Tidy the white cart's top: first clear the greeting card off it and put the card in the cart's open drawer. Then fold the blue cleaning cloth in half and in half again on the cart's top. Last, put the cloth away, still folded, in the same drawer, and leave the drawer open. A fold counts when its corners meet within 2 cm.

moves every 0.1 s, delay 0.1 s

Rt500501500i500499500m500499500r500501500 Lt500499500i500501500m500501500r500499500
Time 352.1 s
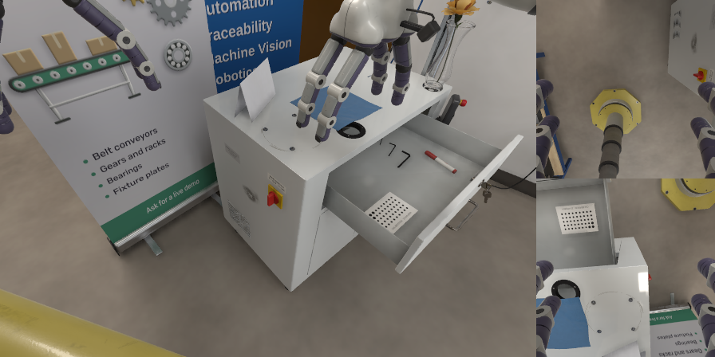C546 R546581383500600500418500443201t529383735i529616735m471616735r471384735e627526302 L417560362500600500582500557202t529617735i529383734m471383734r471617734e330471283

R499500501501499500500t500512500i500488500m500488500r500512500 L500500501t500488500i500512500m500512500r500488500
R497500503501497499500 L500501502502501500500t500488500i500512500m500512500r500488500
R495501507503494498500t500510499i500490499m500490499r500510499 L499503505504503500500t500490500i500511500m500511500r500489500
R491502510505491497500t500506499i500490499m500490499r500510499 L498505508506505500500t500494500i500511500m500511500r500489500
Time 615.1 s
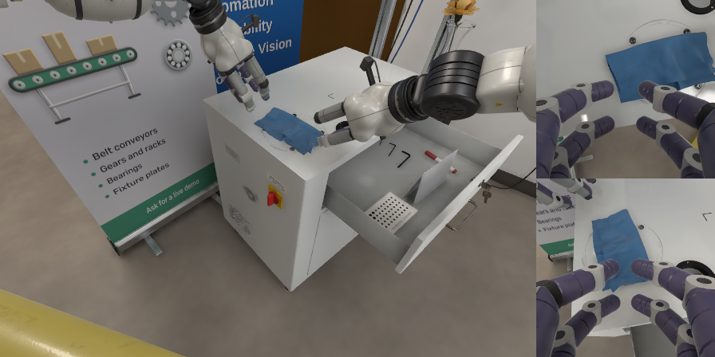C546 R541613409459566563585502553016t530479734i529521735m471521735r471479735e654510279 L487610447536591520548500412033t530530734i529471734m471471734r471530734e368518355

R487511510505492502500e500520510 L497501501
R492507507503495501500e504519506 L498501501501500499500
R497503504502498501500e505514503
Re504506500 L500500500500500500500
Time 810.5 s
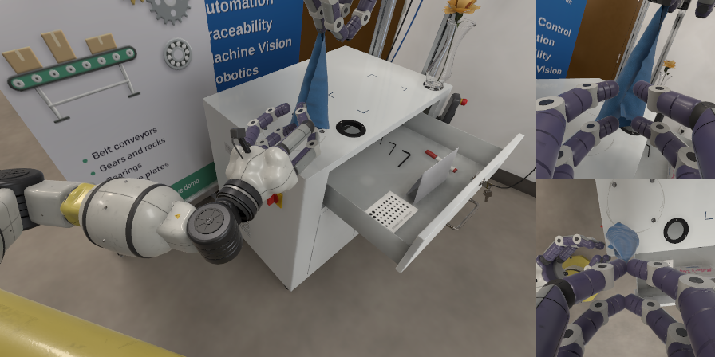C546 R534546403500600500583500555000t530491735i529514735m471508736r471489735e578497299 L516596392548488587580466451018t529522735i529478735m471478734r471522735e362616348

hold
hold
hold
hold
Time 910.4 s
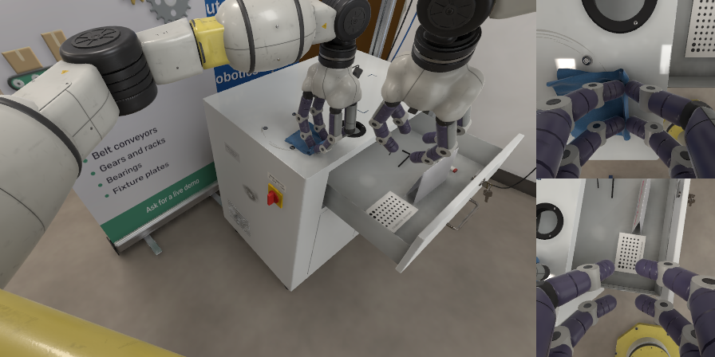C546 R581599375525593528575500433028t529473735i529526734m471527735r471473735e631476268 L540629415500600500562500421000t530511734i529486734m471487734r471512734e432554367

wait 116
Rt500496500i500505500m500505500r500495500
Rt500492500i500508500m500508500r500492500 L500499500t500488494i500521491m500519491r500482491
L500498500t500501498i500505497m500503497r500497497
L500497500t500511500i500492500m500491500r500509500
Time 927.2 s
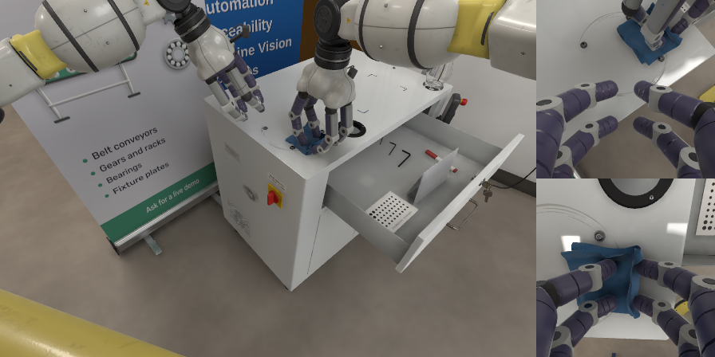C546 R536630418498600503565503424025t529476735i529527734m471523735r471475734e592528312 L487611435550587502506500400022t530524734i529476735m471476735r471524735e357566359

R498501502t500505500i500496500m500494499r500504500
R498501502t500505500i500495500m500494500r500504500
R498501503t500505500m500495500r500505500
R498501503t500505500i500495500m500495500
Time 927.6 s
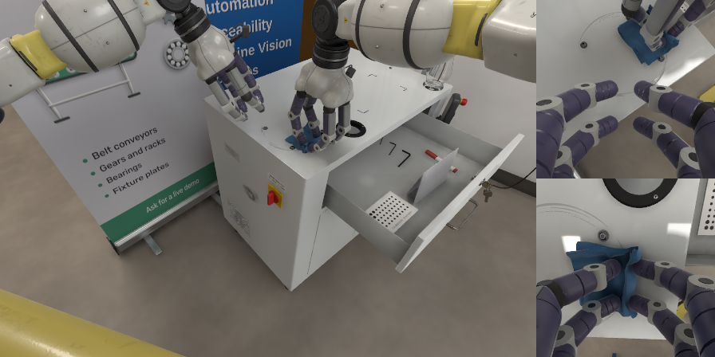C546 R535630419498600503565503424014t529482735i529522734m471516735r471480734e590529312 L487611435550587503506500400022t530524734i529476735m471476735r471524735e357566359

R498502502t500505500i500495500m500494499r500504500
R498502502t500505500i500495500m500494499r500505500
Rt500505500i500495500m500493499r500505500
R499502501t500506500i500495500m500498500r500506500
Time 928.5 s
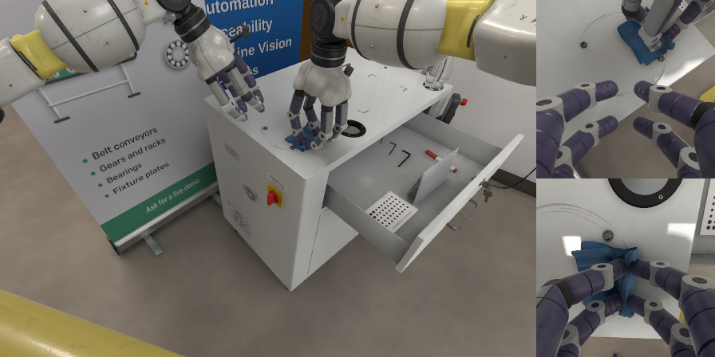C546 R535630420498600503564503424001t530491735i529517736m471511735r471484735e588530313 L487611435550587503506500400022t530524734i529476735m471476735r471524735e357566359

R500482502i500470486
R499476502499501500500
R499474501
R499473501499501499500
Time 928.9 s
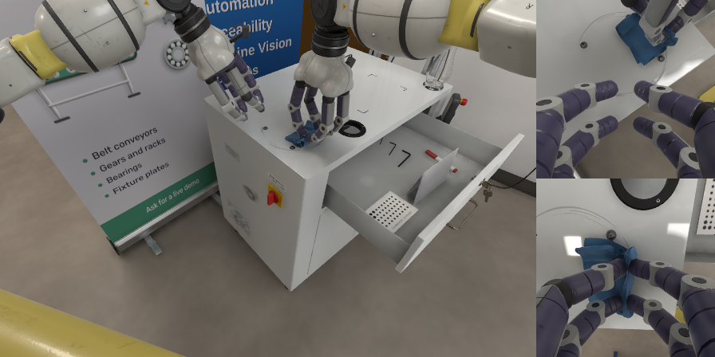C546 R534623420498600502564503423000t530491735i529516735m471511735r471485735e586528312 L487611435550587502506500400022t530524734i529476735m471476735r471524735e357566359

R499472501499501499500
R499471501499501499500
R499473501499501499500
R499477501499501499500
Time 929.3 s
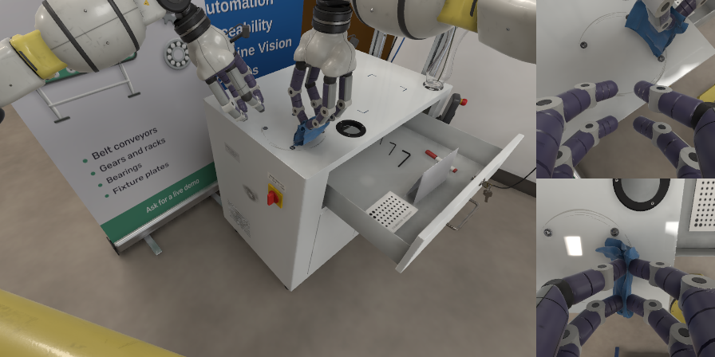C546 R534610421499600501563502422000t530491735i529516735m471511735r471485735e582525311 L487611435550587502506500400022t530524734i529476735m471476735r471524735e357566359

R499481501499501499500
R499486501
R499492500
R500497500
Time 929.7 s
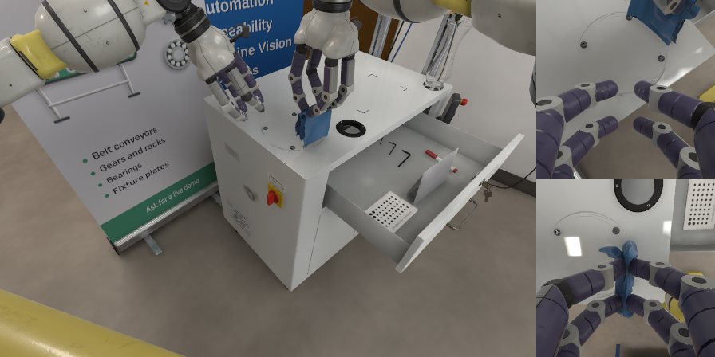C546 R534602421499600500562501422000t530491735i529516735m471511735r471485735e578523311 L487611435550587502506500400022t530524734i529476735m471476735r471524735e357566359

hold
hold
hold
hold
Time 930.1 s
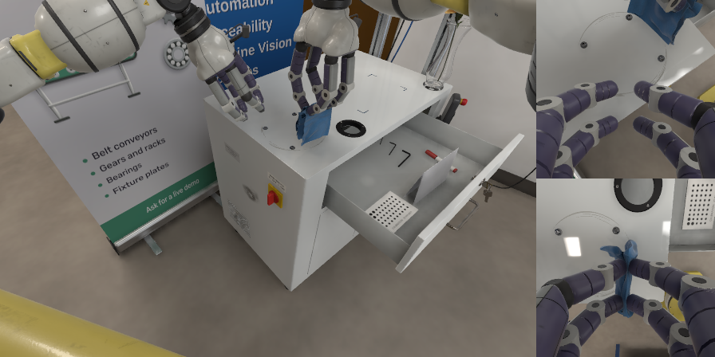C546 R534601421500600500562500422000t530491735i529516735m471511735r471485735e577523311 L487611435550587502506500400022t530524734i529476735m471476735r471524735e357566359

hold
hold
hold
hold
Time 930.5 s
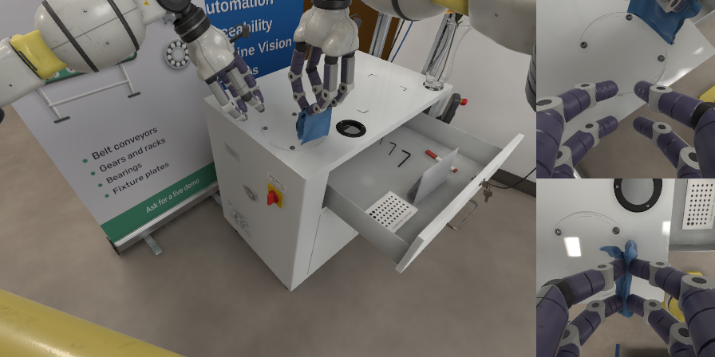C546 R534601421500600500562500422000t530491735i529516735m471511735r471485735e577523311 L487611435550587502506500400022t530524734i529476735m471476735r471524735e357566359

hold
hold
hold
hold
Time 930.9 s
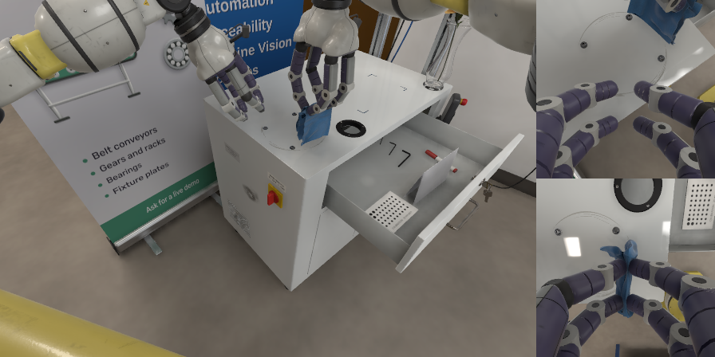C546 R534601421500600500562500422000t530491735i529516735m471511735r471485735e577523311 L487611435550587502506500400022t530524734i529476735m471476735r471524735e357566359

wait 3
R504500501500502500500
R510500501500505500500
R518500502501510500500e514490497
R524500502502514500500
R529499503502517500500
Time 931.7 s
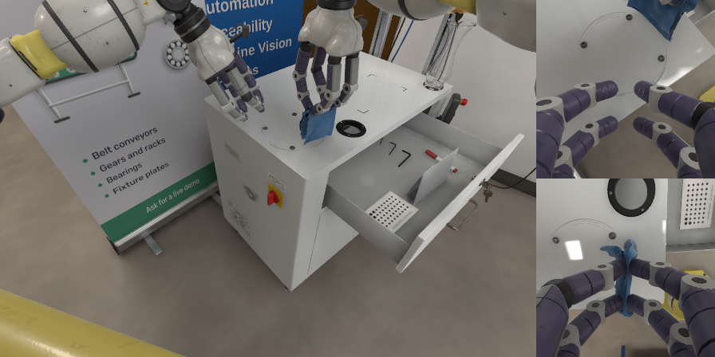C546 R538601422500600501556501417000t529491735i529516735m471511735r471485735e579522311 L487612435550587503506500400022t530524734i529476735m471476735r471524735e357566359

R533501503502518500500
R534501504503518500500 L500501500
R532500503503518500500
R533499504503519500500
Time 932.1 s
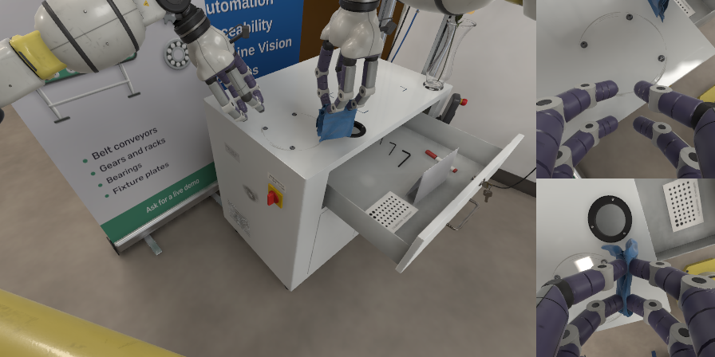C546 R551602423501600504532504405000t529491735i529516735m471511735r471485735e590517308 L487612435550587503506500400022t530524734i529476735m471476735r471524735e357566358

R532500504502518500500
R532501503502517500500
R532500503502518499500
R532500504502518499500e518502496
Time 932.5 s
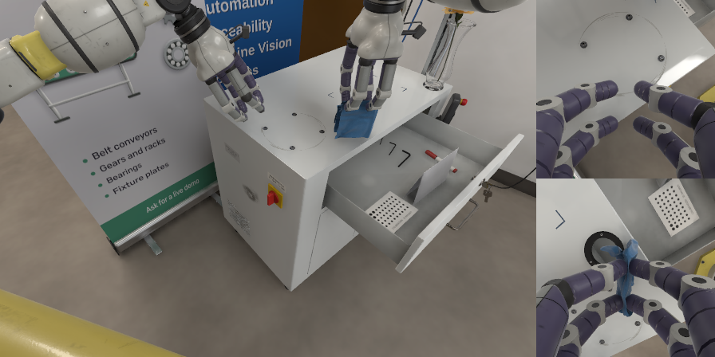C546 R565602425503600508504507400000t529491735i529516735m471511735r471485735e599514306 L487612435550587503506500400022t530524734i529476735m471476735r471524735e357566359

R532501504502518500500
R533502504502518500500
R533500504503518499500
R532499503503518499500e516502498
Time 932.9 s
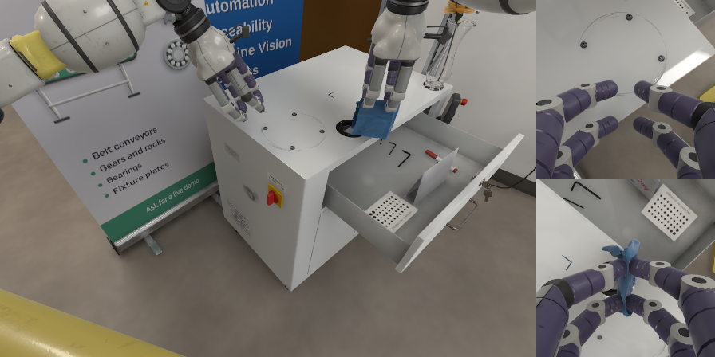C546 R580602426506599509476511403000t529491735i529516735m471511735r471485735e606515305 L487612435550587503506500400022t530524734i529476735m471476735r471524735e357566359

R532500504503518499500e516505498
R534502504502519499500
R532501504502518499500
R532500504503518499500
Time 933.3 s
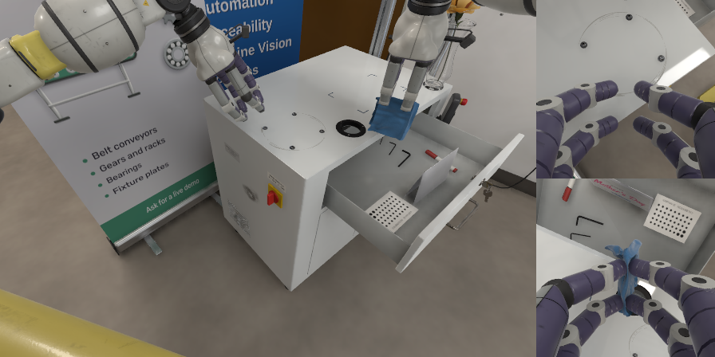C546 R594602428509599511450514414000t529491735i529516735m471511735r471485735e613516304 L487612435550587503506500400022t530524734i529476735m471476735r471524735e357566359

R532502504503518499500e512507499
R530506504502516499500e511512501
R528513505502514499500
R523525507502510499500
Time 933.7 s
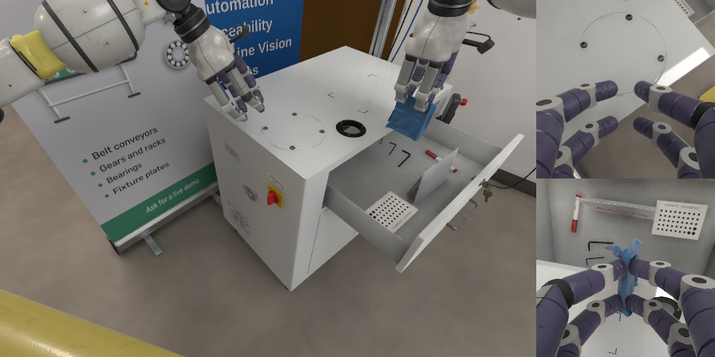C546 R608603429513598512430517431000t529491735i529516735m471511735r471485735e617519303 L487611435550587503506500400022t530524734i529476735m471476735r471524735e357566359

R518536508501506499500
R515548510
R512553511
R511554510e503537508
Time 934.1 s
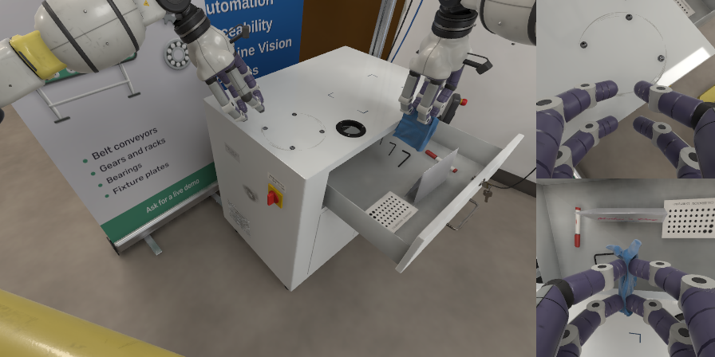C546 R617618432514598511423518439000t529491735i529516735m471511735r471485735e618529306 L487612435550587503506500400022t530524734i529476735m471476735r471524735e357566359

R511553510
R510553509
R507551507
R500545501
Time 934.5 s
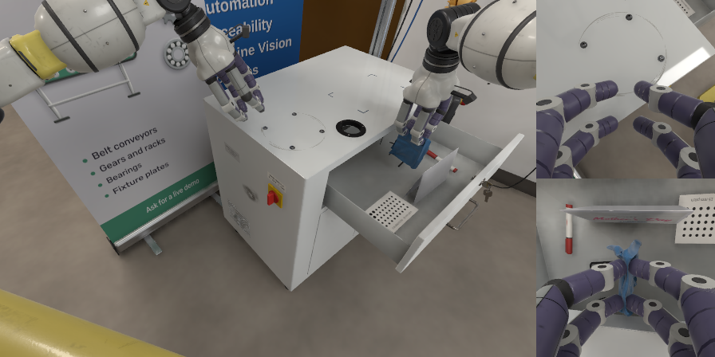C546 R622640436514598510423517439000t529491735i529516735m471511735r471485735e616545310 L487611435550587503506500400022t530524734i529476735m471476735r471524735e357566359

R492538495501500500500
R485530489
R480527485
R478522484500499501500
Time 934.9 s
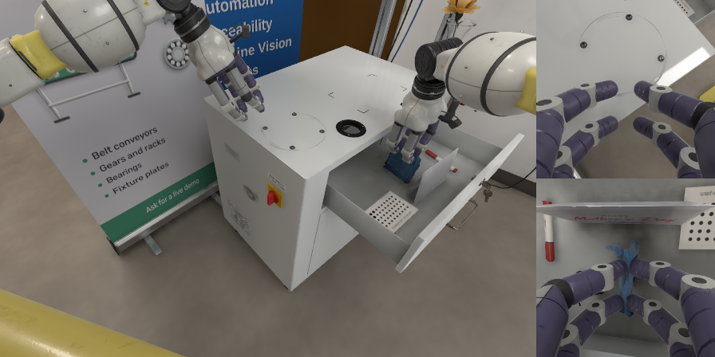C546 R619658434514598510423518439000t529491735i529516735m471511735r471485735e619552311 L487611435550587503506500400022t530524734i529476735m471476735r471524735e357566359

R478520483499499502500
R479519483498500503500
R480518483
R481516484
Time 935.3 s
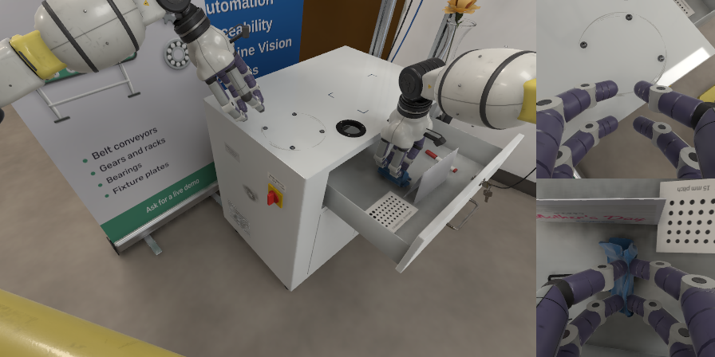C546 R610667427514599510423517439000t529491735i529516735m471511735r471485735e624550309 L487611435550587503506500400022t530524734i529476735m471476735r471524735e357566359

R481515485499500502500
R482513486
R483511487498500502500
R484509487
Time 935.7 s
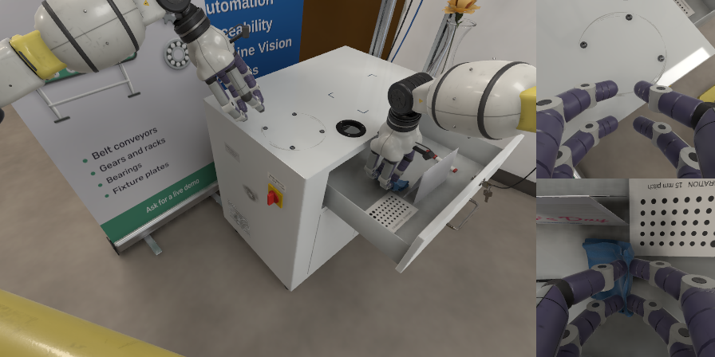C546 R602674421512599510422516439000t529491735i529516735m471511735r471485735e626549308 L487611435550587503506500400022t530524734i529476735m471476735r471524735e357566359

R486507488
R490504492
R494502495
R497501497e498496500
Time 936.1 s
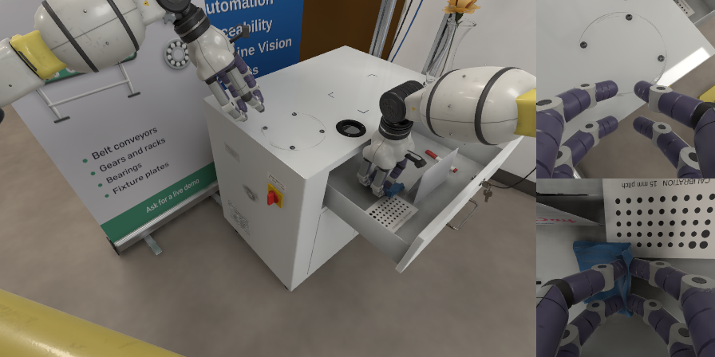C546 R595677416512599509422515439000t529491735i529516735m471511735r471485735e626549307 L487611435550587502506500400022t530524734i529476735m471476735r471524735e357566359

Re499498500
R500500500
hold
hold
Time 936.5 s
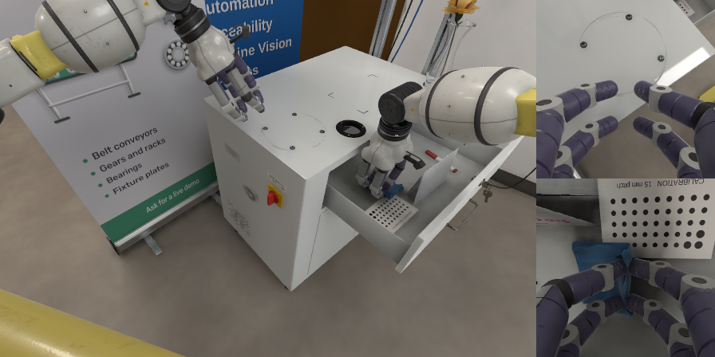C546 R595677416511599508422514439000t529491735i529516735m471511735r471485735e626548308 L487612435550587503506500400022t530524734i529476735m471476735r471524735e357566359

hold
R502497502
R505494504
R509490507501500499500
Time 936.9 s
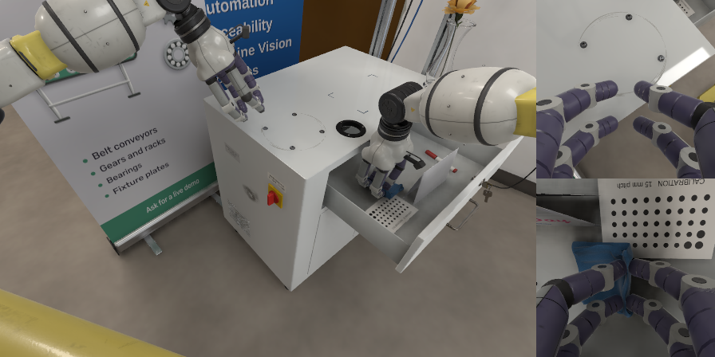C546 R595677416511599508422514439000t529491735i529516735m471511735r471485735e626548308 L487612435550587502506500400022t530524734i529476735m471476735r471524735e357566359

R512486509
R513484510
R514483511501500499500
R513484511
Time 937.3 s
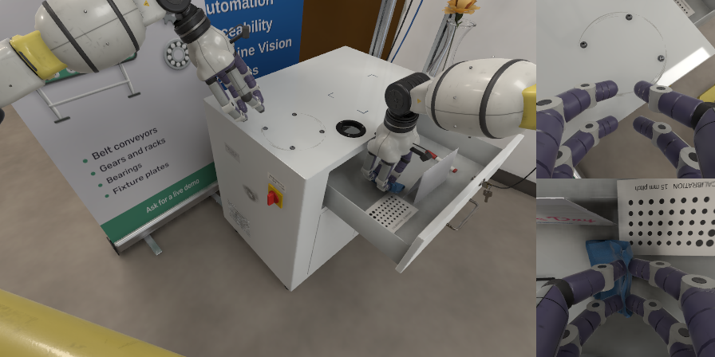C546 R600671419512599509422515439000t529491735i529516735m471511735r471485735e626547307 L487612435550587503506500400022t530524734i529476735m471476735r471524735e357566359

R513483511
R512484510
R511485509501500499500
R509488507
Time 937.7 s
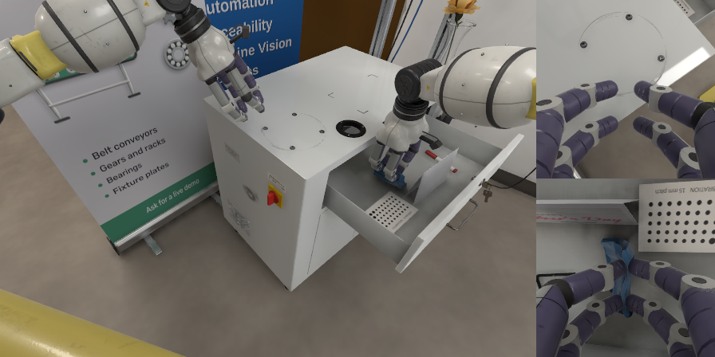C546 R605664424512599510423516439000t529491735i529516735m471511735r471485735e626546307 L487612435550587503506500400022t530524734i529476735m471476735r471524735e357566359

R506491505
R503496503
hold
hold
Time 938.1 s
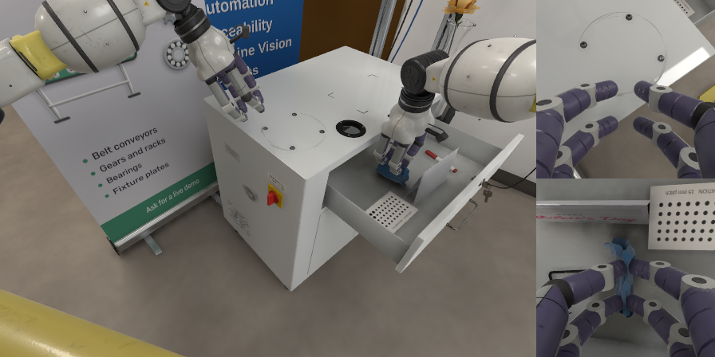C546 R608660426513599510423516439000t529491735i529516735m471511735r471485735e625546307 L487612435550587503506500400022t530524734i529476735m471476735r471524735e357566359

R500500500501501499500
R500500500
hold
hold
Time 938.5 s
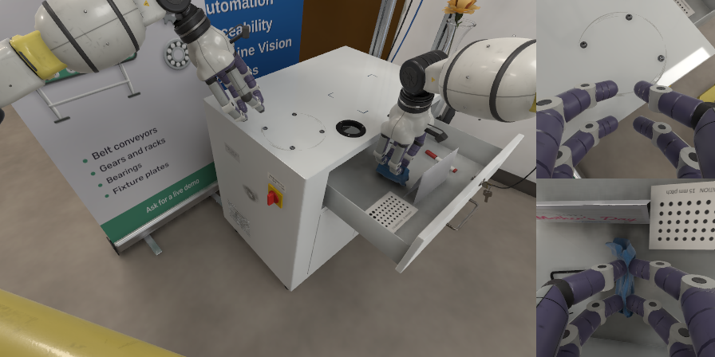C546 R608661426514598511422518439000t529491735i529516735m471511735r471485735e625545307 L487612435550587502506500400022t530524734i529476735m471476735r471524735e357566359

R499503499499500500500
R498507499499500501500
R497512498499500502500
R496515497499500502500
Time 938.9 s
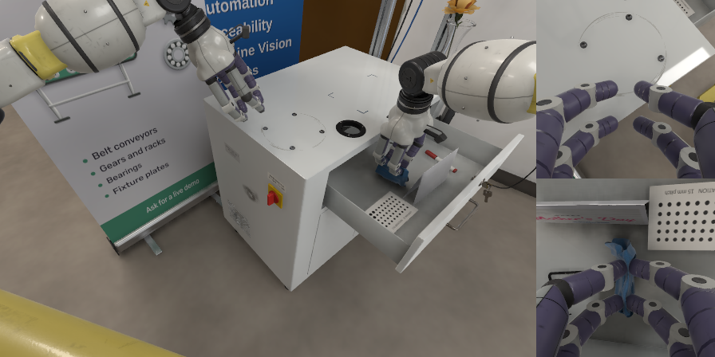C546 R608662426513599510422517439000t529491735i529516735m471511735r471485735e625546308 L487612435550587503506500400022t530524734i529476735m471476735r471524735e357566359

R494517495498500502500
R492517494498500502500
R492516493498500503500
R491516493498500503500
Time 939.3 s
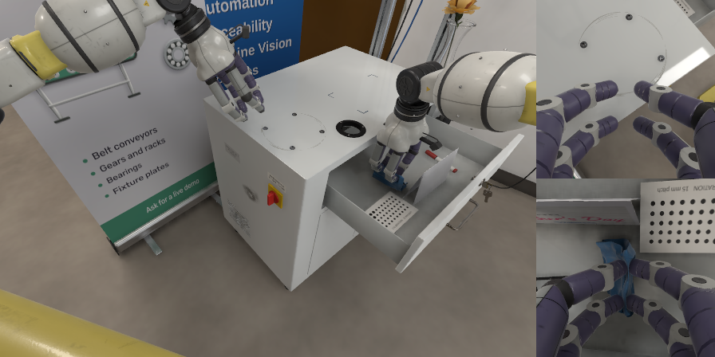C546 R605669424510599508422513439000t529491735i529516735m471511735r471485735e625551308 L487612435550587503506500400022t530524734i529476735m471476735r471524735e357566359

R492516493498500503500
R491515494498500503500
R494511495498500502500
R496508496499500502500
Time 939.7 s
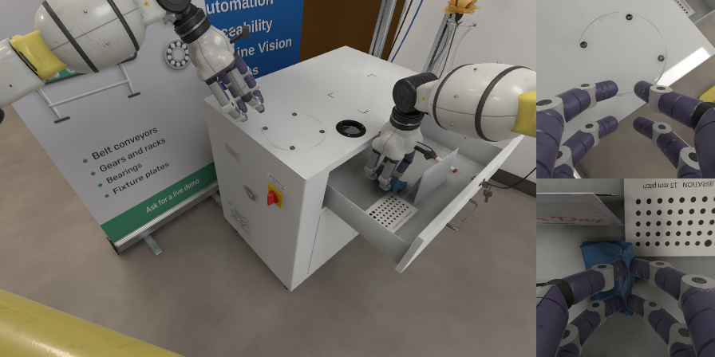C546 R601676421506600505422507438000t529491735i529516735m471511735r471485735e625555308 L487612435550587502506500400022t530524734i529476735m471476735r471524735e357566359

R497504498
R499502499
hold
R501500500499500500500
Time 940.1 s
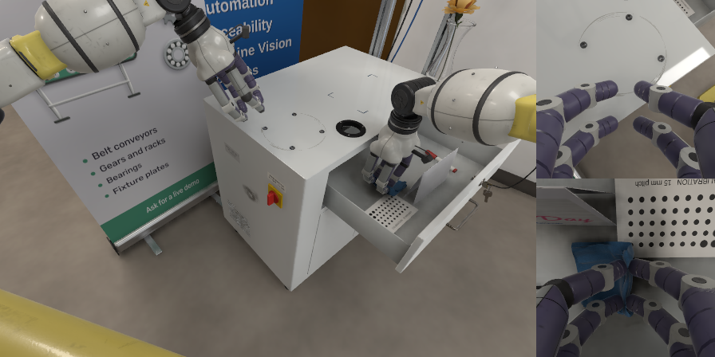C546 R600678420504600504421506438000t529491735i529516735m471511735r471485735e625556308 L487612435550587502506500400022t530524734i529476735m471476735r471524735e357566359

hold
hold
Ri500489496m500495498
Rm500492497
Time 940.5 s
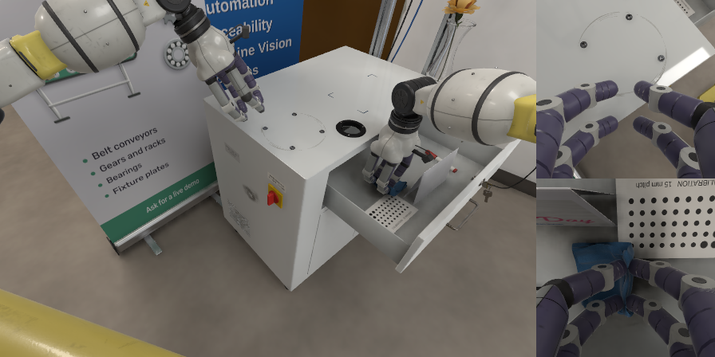C546 R600678420504600503422505438000t529491735i529516735m471511735r471485735e625557309 L487612435550587502506500400022t530524734i529476735m471476735r471524735e357566359

Ri500489496m500491496
Ri500489496m500489496
Ri500489496m500489496
Ri500489496m500489496
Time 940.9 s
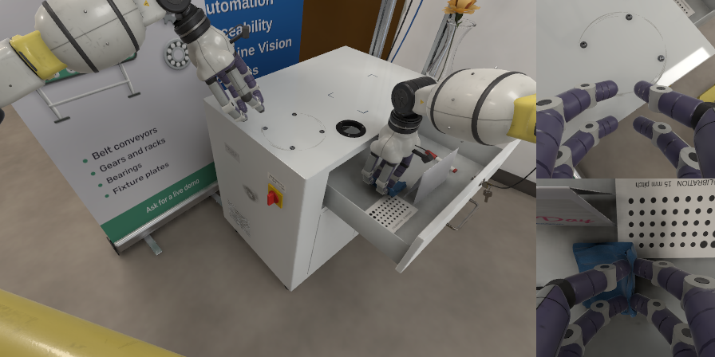C546 R600678420504600503421505438000t529496733i529522736m471518737r471492733e625557309 L487612435550587502506500400022t530524734i529476735m471476735r471524735e357566359

Ri500489496m500489496
Ri500489496m500489496
Rm500489496
Ri500489496m500489496
Rm500489496
Rm500489496
Ri500489496
Rm500489496
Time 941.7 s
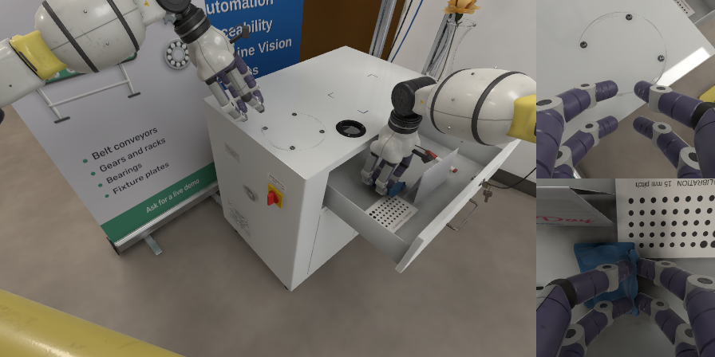C546 R600678420504600503421505438000t529499731i529525736m471524738r471499729e625557309 L487612435550587502506500400022t530524734i529476735m471476735r471524735e357566359

hold
hold
Rm500489496
hold
hold
hold
Ri500489496
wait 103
Rt500494503i500494498r500491505
Rt500499501i500486495m500481493r500498502
Rt500505498i500479492m500474489r500507498
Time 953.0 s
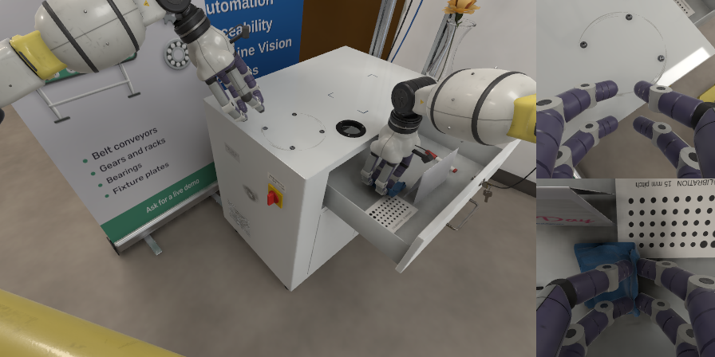C546 R600678420504600503421505438001t529497732i529524735m471522737r471497731e625557309 L487612435550587503506500400022t530524734i529476735m471476735r471524735e357566359

Rt500511495i500479491m500475489r500515493
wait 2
R502497502501500499500
R505493504
R509488507502500498500
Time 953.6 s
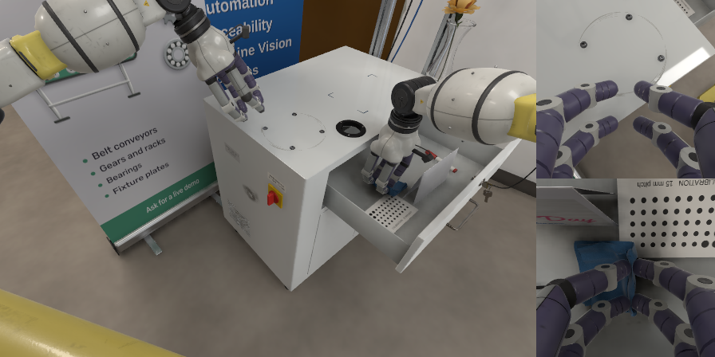C546 R601677420505600504422506438000t529496733i529522735m471519736r471495732e625557309 L487612435550587502506500400022t530524734i529476735m471476735r471524735e357566359

R511486509502500497500
R512484509502500497500
R512484509502500497500
R513484510502500497500
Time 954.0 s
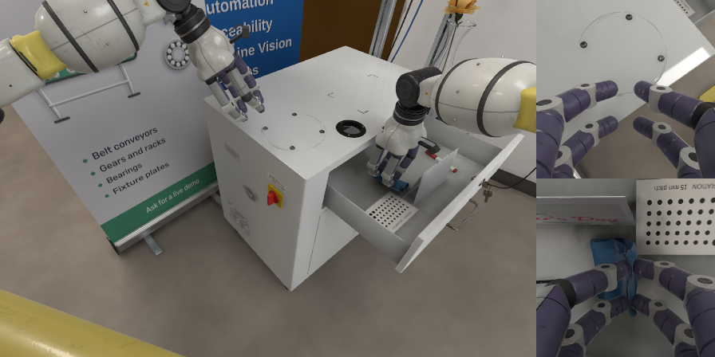C546 R606671424509599507422511439000t529496733i529522735m471519736r471495732e625554309 L487612435550587502506500400022t530524734i529476735m471476735r471524735e357566359

R512483510502500497500
R511483510502500498500
R511484509502500498500
R510488508502500498500
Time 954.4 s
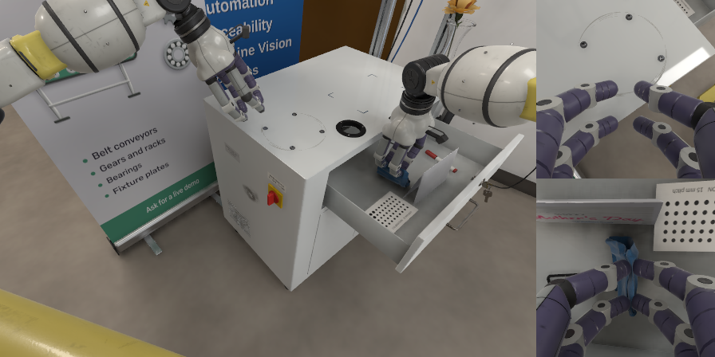C546 R611663428512599509422515439000t529496733i529522734m471519736r471495732e624551309 L487612435550587502506500400022t530524734i529476735m471476735r471524735e357566359

R507492506
R502498502
R499504499e497497502
R497509497500500500500e499500501
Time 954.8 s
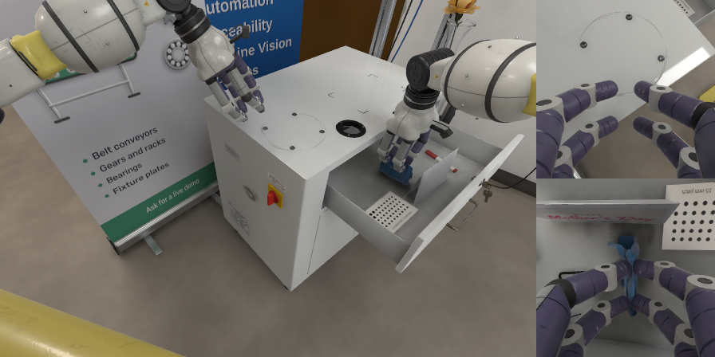C546 R613661430513599510423516439000t529496733i529522734m471519736r471495732e623550309 L487612435550587502506500400022t530524734i529476735m471476735r471524735e357566359

R495511497499500501500
R495513496498500502500
R494513495498500502500
R494513495498500503500
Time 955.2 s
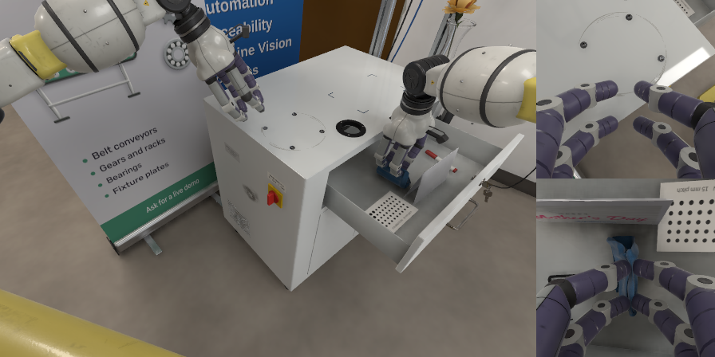C546 R611666429511599508422514439000t529496733i529522734m471519736r471495732e622552309 L487611435550587503506500400022t530524734i529476735m471476735r471524735e357566359

R494512495498500503500
R496509496498500502500
R497506497499500502500
R498503499
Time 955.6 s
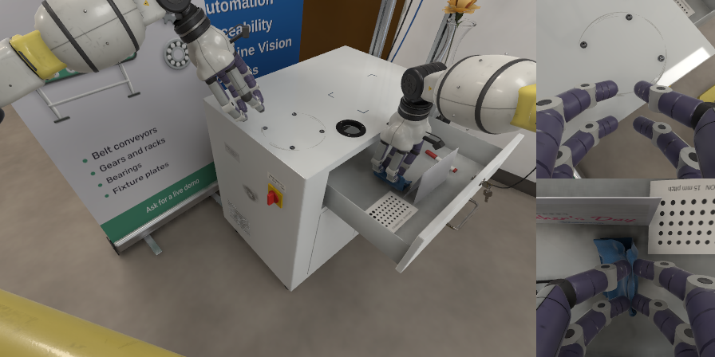C546 R609670427508600506422509438000t529496733i529522735m471519736r471495732e622555310 L487612435550587502506500400022t530524734i529476735m471476735r471524735e357566359

hold
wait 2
Rt500510495
Rt500503497i500484494m500482492r500507496
Rt500491500i500494498m500494496r500493501
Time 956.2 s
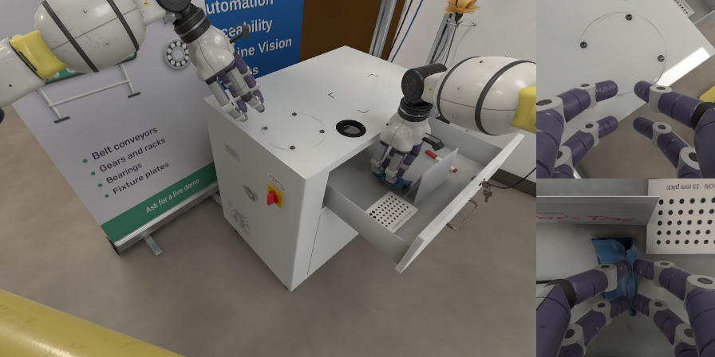C546 R608671426507600506422509438000t529496733i529522734m471519736r471495732e622556310 L487612435550587503506500400022t530524734i529476735m471476735r471524735e357566359

Rt500483502i500501500m500502499r500484503
Rt500483502i500504501m500505499r500483503
Rr500488502
Rt500497500r500496500
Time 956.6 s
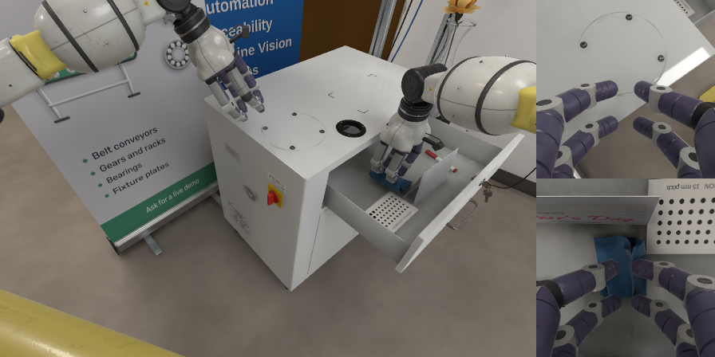C546 R608671426507600506422509438018t529478735i529522734m471521734r471479734e622556309 L487612435550587502506500400022t530524734i529476735m471476735r471524735e357566359

hold
Rt500501500r500501500
hold
R500501500
R500503500
R501506500499500500500
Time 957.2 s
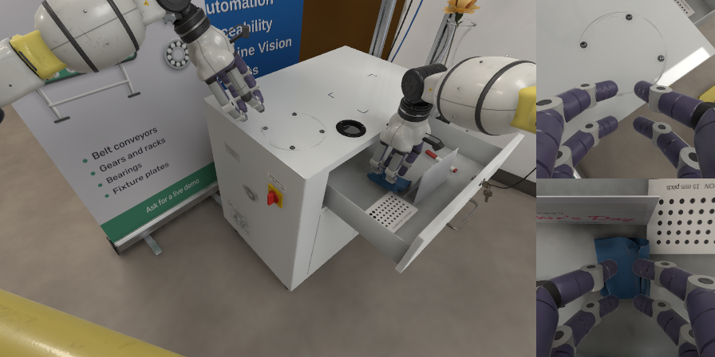C546 R609671426507600506422509438020t529477735i529523735m471523734r471477735e622556310 L487612435550587503506500400022t530524734i529476735m471476735r471524735e357566359

R501509501499500501500
R500511502499500501500
R500513502499500501500
R500513501
